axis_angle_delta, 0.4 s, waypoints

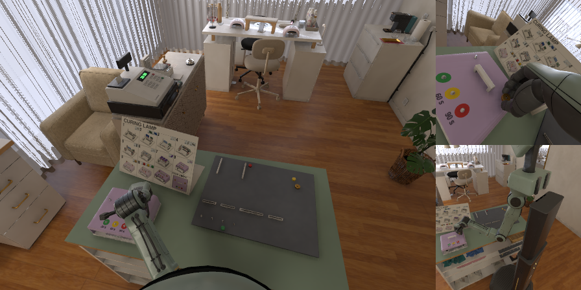R 591 226 110, 3 1 -100, 100 7 3, 15, tips 19 39 148, 31 74 150, 8 73 150, -13 50 70. Base. Camera 110 -14 921, 69 -11 -72, -16 -99 0

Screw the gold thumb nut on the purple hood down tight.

position: 0.0 0.2 0.0; rotation: -0.02 0.00 -1.00 31.6; gripper: 0.1; thumb: 0.3 1.5 -0.5; index: -0.2 -0.9 -0.3; middle: 0.0 -0.9 -0.4; ring: 0.0 0.2 -0.3
base: 0.0 0.0 0.0
